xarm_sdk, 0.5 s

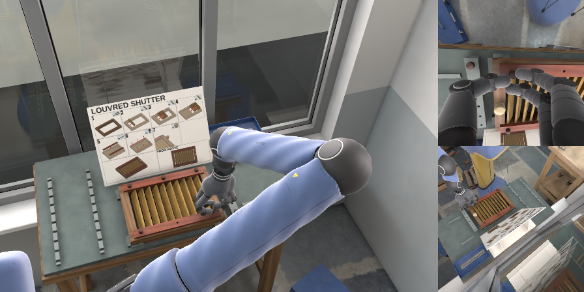R 338 -673 77, 5 12 -99, 33 93 13, 0, tips 0 -12 159, 15 17 161, -15 0 157. Base. Camera -363 -110 1386, 52 -43 -74, -61 -79 3
arm.set_servo_cartesian([337.7, -673.0, 77.3, 172.4, 0.3, 160.3])
arm.set_gripper_position(0)
arm.move_thumb(0.0, -12.0, 159.0)
arm.move_index(15.2, 16.9, 161.3)
arm.move_middle(-15.2, 0.0, 157.2)
base.move(0.0, 0.0, 0.0)

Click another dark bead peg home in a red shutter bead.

arm.set_servo_cartesian([337.4, -673.0, 66.0, 172.5, 0.3, 160.3])
arm.set_gripper_position(3)
arm.move_thumb(0.0, 0.0, 151.0)
arm.move_index(15.2, 1.3, 152.7)
arm.move_middle(-15.2, -4.5, 154.3)
